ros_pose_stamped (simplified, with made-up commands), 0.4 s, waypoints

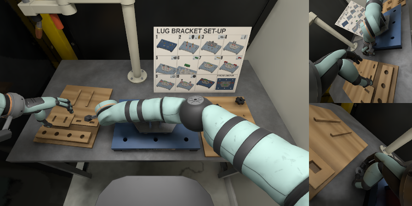R 458 201 -3, 0 18 -98, 100 1 0, 11, tips 15 22 90, 15 55 91, 5 37 59. L 347 317 165, 0 -1 -100, -77 64 0, 60, tips 13 -3 104, 20 -75 105, 5 -76 105. Base. Head 0 50. Camera 118 2 584, 56 0 -83, 0 -100 0
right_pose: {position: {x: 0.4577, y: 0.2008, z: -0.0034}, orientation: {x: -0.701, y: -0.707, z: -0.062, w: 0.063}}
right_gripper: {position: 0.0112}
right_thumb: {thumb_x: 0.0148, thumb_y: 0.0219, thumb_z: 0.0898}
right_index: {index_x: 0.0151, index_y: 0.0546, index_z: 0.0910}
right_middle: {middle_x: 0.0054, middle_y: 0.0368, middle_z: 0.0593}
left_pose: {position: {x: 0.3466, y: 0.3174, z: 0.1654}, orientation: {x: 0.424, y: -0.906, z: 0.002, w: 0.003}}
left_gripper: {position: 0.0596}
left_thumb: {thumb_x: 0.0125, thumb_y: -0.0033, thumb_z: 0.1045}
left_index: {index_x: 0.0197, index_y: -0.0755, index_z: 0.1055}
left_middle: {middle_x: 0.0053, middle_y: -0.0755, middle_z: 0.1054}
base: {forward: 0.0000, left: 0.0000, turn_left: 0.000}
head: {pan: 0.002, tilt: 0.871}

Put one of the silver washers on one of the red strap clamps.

right_pose: {position: {x: 0.4596, y: 0.2010, z: 0.0125}, orientation: {x: -0.702, y: -0.707, z: -0.062, w: 0.062}}
right_gripper: {position: 0.0075}
right_thumb: {thumb_x: 0.0137, thumb_y: 0.0228, thumb_z: 0.0899}
right_index: {index_x: 0.0150, index_y: 0.0510, index_z: 0.0907}
right_middle: {middle_x: 0.0054, middle_y: 0.0369, middle_z: 0.0552}
left_pose: {position: {x: 0.3476, y: 0.3178, z: 0.1649}, orientation: {x: 0.424, y: -0.906, z: 0.001, w: 0.003}}
left_gripper: {position: 0.0597}
left_thumb: {thumb_x: 0.0125, thumb_y: -0.0030, thumb_z: 0.1045}
left_index: {index_x: 0.0196, index_y: -0.0757, index_z: 0.1054}
left_middle: {middle_x: 0.0054, middle_y: -0.0750, middle_z: 0.1054}
